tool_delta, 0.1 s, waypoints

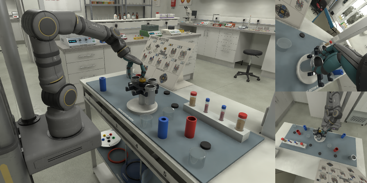R -6 312 853, 1 100 -6, 99 -1 -13, 37, tips 13 13 105, 18 62 105, 3 63 106. Base. Camera 462, 0 42 91, 100 -1 0

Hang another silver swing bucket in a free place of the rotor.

R501500507500501500487t500499500i500501500m500501500 B500500500
